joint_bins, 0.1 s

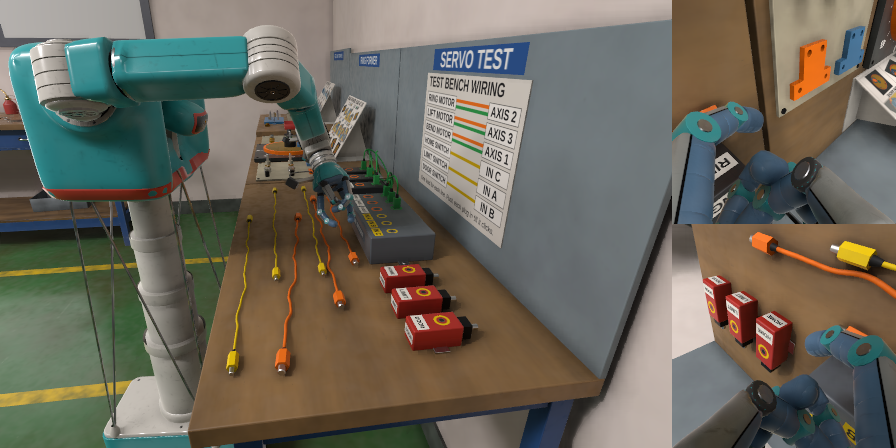R joints 97 21 -108 88 76 -95 25, 487 -166 941, 30 -64 -70, 55 72 -42, 0, tips 0 26 79, 28 0 123, 0 28 123, 15 0 92. L joints 82 65 -103 112 60 -98 24, 428 438 943, 11 71 -70, -73 54 43, 0, tips 0 -26 78, 28 0 123, 0 -28 123, 15 0 93. Torso joints 490. Base. Camera 426 -950 1256, 5 92 -39, 100 -5 0

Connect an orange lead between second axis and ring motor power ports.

127 128 127 127 127 129 128 0 128 128 128 128 128 128 128 128 128 128 128 128 127 127 128 127 127 128 128 0 128 128 128 128 128 128 128 128 128 128 128 128 128 128 128 128
